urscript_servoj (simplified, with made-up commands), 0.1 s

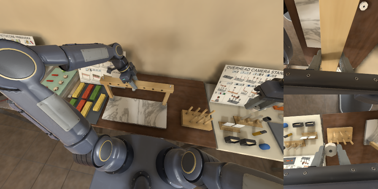R joints 12 -12 -3 96 -20 90 -17, 292 -390 373, 0 0 -100, -1 100 0, 31. L joints 1 18 13 103 1 58 -80, 430 107 251, 0 -42 -91, 100 -1 0, 40. Torso joints 530. Base. Camera 42 11 731, 55 9 -83, 16 -99 0
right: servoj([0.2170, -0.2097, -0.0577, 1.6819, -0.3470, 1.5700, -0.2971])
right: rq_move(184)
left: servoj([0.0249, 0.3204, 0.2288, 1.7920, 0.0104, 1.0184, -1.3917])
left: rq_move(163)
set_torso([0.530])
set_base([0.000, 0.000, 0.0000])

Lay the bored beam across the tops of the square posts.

right: servoj([0.2170, -0.2085, -0.0575, 1.6812, -0.3469, 1.5700, -0.2967])
right: rq_move(210)
left: servoj([0.0245, 0.3214, 0.2282, 1.7910, 0.0079, 1.0187, -1.3907])
left: rq_move(112)
set_base([0.000, 0.000, 0.0002])
